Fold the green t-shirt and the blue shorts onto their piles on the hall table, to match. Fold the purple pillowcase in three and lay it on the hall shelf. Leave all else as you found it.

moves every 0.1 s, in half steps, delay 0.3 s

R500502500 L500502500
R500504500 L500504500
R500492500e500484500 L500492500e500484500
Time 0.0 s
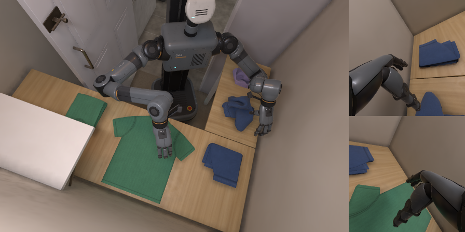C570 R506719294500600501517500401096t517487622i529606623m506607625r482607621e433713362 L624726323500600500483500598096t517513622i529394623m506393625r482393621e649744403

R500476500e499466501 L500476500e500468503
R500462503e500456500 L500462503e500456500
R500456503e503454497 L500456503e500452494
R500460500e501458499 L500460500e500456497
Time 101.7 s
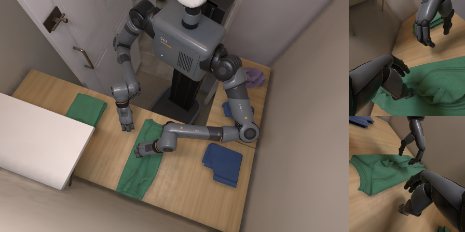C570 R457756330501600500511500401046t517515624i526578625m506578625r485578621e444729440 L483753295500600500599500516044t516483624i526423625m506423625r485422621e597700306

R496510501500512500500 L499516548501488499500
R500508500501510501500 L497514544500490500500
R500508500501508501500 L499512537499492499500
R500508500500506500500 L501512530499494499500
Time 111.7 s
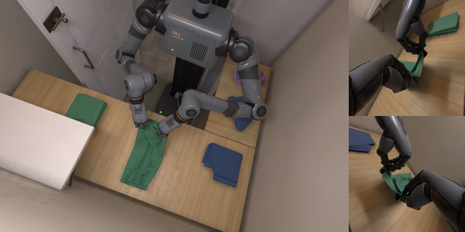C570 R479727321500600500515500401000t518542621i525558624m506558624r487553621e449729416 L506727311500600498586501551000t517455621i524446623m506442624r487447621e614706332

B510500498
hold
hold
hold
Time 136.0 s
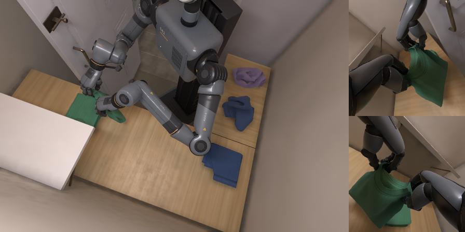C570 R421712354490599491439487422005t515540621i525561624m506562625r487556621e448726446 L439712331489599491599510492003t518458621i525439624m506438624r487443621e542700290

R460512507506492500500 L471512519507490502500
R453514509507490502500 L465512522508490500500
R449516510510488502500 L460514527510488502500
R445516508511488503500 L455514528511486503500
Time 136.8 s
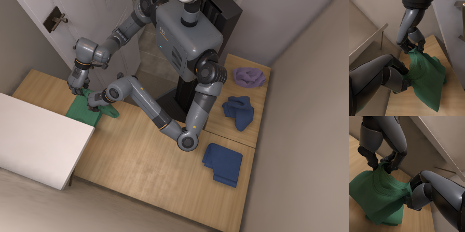C570 R405715357489599500448495415006t515540621i525561624m506562625r487556621e442721447 L427714339489599500599511507003t518458621i525439624m506438624r487443621e529704296

R447512508510490505500 L461516526508488503500
R455514507507490504500i499487496 L465516524508488503500
R462514506506490503500 L470514520508490503500
R467512506506492503500 L475512518507492504500
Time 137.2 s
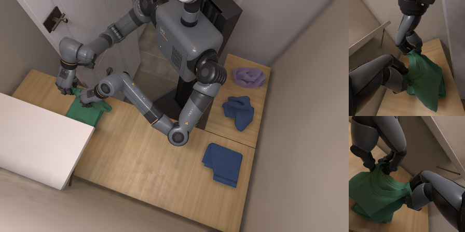C570 R392716359488599508457502410006t516539621i525561624m506562625r487556621e436716447 L417716345486599507598512518003t518458621i525439624m506438624r487443621e520707302

R477512505504496502500 L483510511504494504500
R486512502504498502500t503518493i499487495r500499500 L490510507
R493508501501498501500 L496508504
Rm500491497
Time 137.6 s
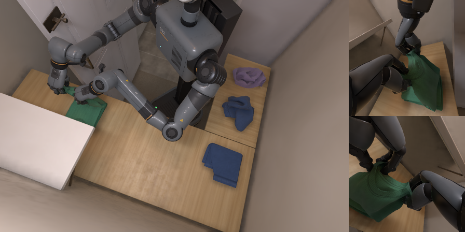C570 R383718360485598512463506407006t516539622i525560625m506562625r487556621e433712447 L410718350484598512596513527003t517458621i525439624m506438624r487443621e514708307

hold
L501508499501500499500
hold
hold
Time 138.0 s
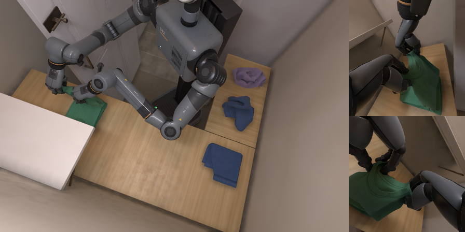C570 R381718361484598513465507407006t516539622i525560624m506562625r487555622e432712447 L408718351483598512595513528003t517458621i525439624m506438624r487443621e513708309

hold
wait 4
Re513518479
Re527530461
Re531530457
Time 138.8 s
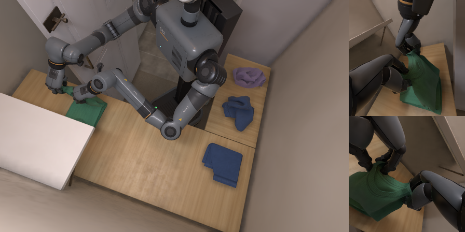C570 R381718361484598513465507407006t516539622i525560624m506562625r487555621e432712447 L408718351483598513595513528003t517458621i525439624m506438624r487443621e513708309

Re530526456
L501508501
Re507506487
hold
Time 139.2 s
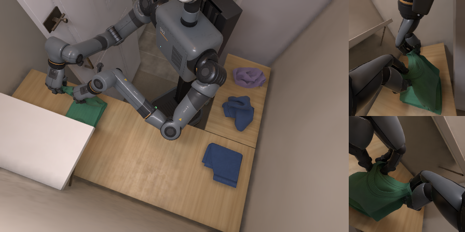C570 R381718361484598513465507407006t516539622i525560624m506562625r487555621e437717440 L408718351483598513595513528003t517458621i525439624m506438624r487443621e513708309

hold
hold
hold
hold
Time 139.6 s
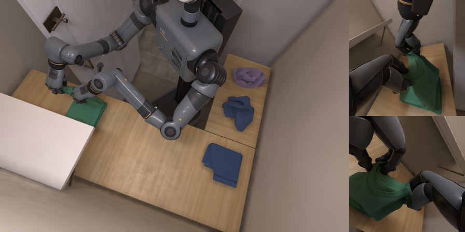C570 R381718361484598513465507407006t516539622i525560624m506562625r487555621e439719436 L408718351483598513595513528003t517458621i525439624m506438624r487443621e513708309

R500512500 L501510501500498500500
R499516499500498500500 L500514503
R499522499501496499500 L500520506501496499500
R496528498502494496500 L500524508500494497500
R494532497502494496500 L498528510502494496500
R494532497500496497500 L498530510502496496500
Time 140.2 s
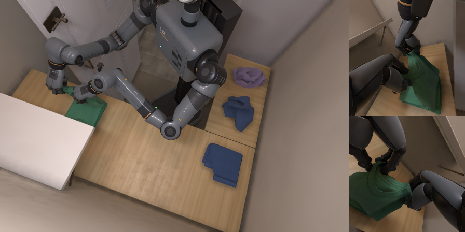C570 R380719361484598513465507406006t516539622i525560624m506562625r487555621e440719437 L408719351483598513595513529003t517458621i525439624m506438624r487443621e513709309

R496534496500496497500 L500532508502496496500e498500504
R497536491502496496500 L501530504502496496500
R498534489503496497500 L497530497
R495530486503498497500 L496532490503498497500
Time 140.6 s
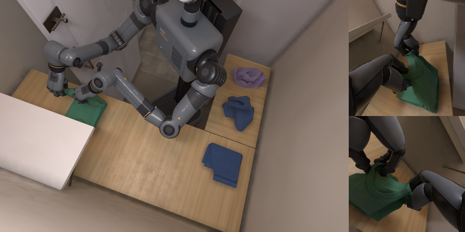C570 R380724360486598514469509405006t516539622i525560624m506561625r487555621e440719437 L408723353485598513594510533003t517458621i525439624m506438624r487443621e512710311

R493530481503498497500 L493530481504498496500
R494534479503498497500 L491532476
R492534477503500497500 L491534470503500497500
R491532476503500497500 L490534466506500497500
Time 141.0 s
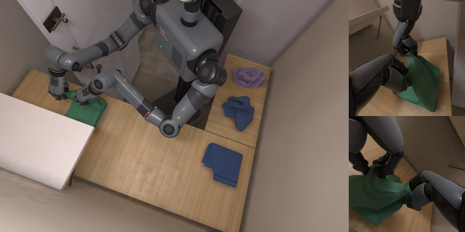C570 R379730358489598515471511405006t516539622i525560624m506561625r487555621e440719435 L407728353487598514593507535003t517458621i525439624m506438624r487443621e513711312

R491534476504498496500 L491534464506498497500
R489534474504498496500 L491534464504498496500
R491534476503500497500 L488534467504500496500
R492534477503500497500 L488534470503500497500
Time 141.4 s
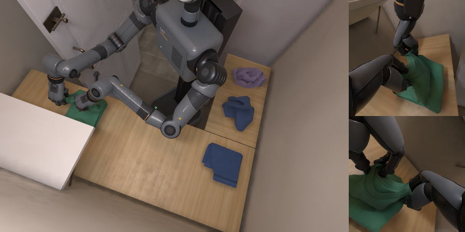C570 R377735353491598518473515405006t516539622i525560624m506561625r487555621e439717431 L405734347490598517593503536003t517458621i525439624m506438624r487443621e514711311

R492536480503498497500 L491538473502498496500r500501500
R492538480504496496500 L492540474503498494500
R492542480503496494500 L491542473504498493500
R492544480504496493500 L490544471504496493500
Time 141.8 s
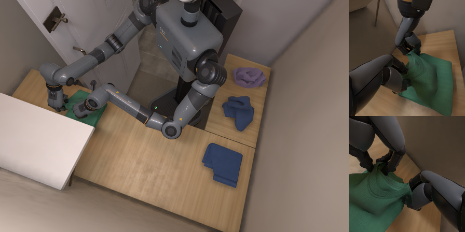C570 R375742347494598521474519405006t516539622i525560624m506561625r487555621e437713425 L402741338493598520593499537003t517458621i525439624m506438624r487443621e514711310

R491544481504496493500 L490544471503496494500
R491542481503496494500 L492544474503496494500
R493540481503498494500 L494540479503498494500
R496534484502498496500 L493536481503498494500
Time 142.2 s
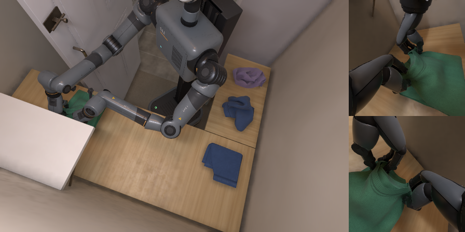C570 R373749343498597524477523405006t516538622i525560624m506561625r487555621e436710420 L401748333497597523592494538003t517458621i525439624m506438624r487444621e513710311

R499526490500498497500 L495528486502498496500
R497520494500498497500 L498520489
R499514499 L499514496
R500512500
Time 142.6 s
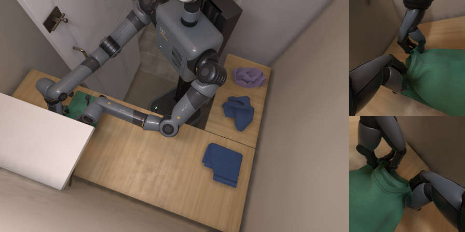C570 R372757339502596526481526405006t516538622i525560624m506561625r487555621e435704412 L399756328502597526591488540003t517458621i525439624m506438624r487444621e510710313

hold
L501510499501500499500
hold
hold
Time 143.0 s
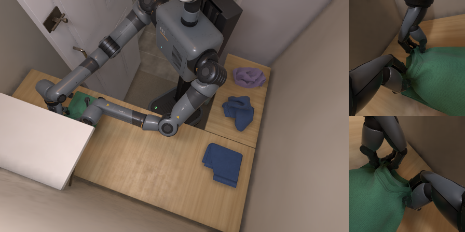C570 R372758338503596527482527405006t516538622i525560624m506561625r487555621e435703411 L399757327502597526591488540003t517458621i525439624m506438624r487444621e510710313

hold
hold
R499510499t503519493 L499508499499500501500
Rt503518493 Li499512496
R499510496497498500500t502513496i499491497m500494497r500501500 L497510497497500500500t502490496i499509497m500505498r500498500
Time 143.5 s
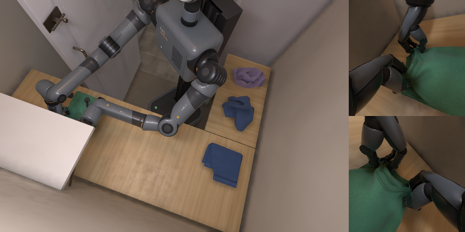C570 R372758338503596527482527405006t516538622i525560624m506561625r487555621e435703411 L399757327502596526591487540003t517458621i525439624m506438624r487444621e510710313

R499510493496498501500t501502499i500497499m500498498r500505500 L496510496494500500500t501502500i500502499m500501499r500495500
R497510491493500501500t500489501i501507500m500506499r499507499 L496508496493500501500t500515502i501494500m500494500r499489500
R498508489493500501500t500493501i500502500m500501499 L495508494493498501500t500511502i500497500m500498500r500495500
R498508489493500501500t501489501i501508500m500506500r499509500 L495506494493498501500t499516502i501492501m500493501r499493500
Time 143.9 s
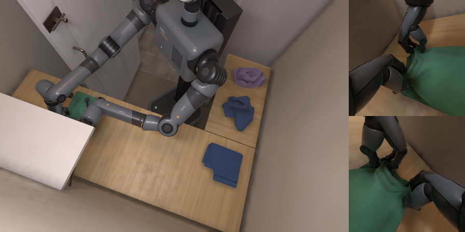C570 R372758338503597525483525405006t516538622i525560624m506561625r487556621e435703411 L398757326502597525591488540003t517459621i525439624m506438624r486443621e510710313

R499508490491500503500i500503500m500503500r499506500 L493506496491500503500t500506501i500497501m500498501r500497500
R499508490491500503500t501488500i501508500m500508500r499509500 L495506494491500503500t500508500i501492500m500493500r499492500
R497506491491500503500t500494500i500502500m500502500r500503500 L496506496491500503500t500501500i500498500m500499500r500498500
R497506491490498501500t500490499i501506500m500506500r499507500 L495506494491500503500t500505500i501494500m500494500r499494500
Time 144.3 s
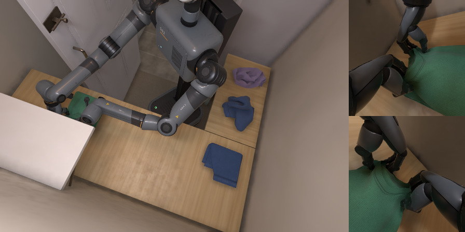C570 R371758335502598520482520404023t517527624i525566624m506566624r486565621e435703411 L397757325501598519590491542025t517474624i525433624m506433625r486434621e509709313

R497508491490500501500t500494499i500503500m500503500r500503500 L496506493491500503500t500501500i500499500m500498500r500498500e497494494
R497504491490500504500t500490499i501508500m500508500r499508500 L497504494490500504500t500507500i501494500m500493500r499493500
R499500493489500505500t500495500i500504500m500504500r500504500 L499500496489500502500t500502500i500499500m500499500r500499500
R499494496487502504500t500491500i501508500m500508500r499508500 L499494493487498504500t500506500i501494500m500494500r499494500
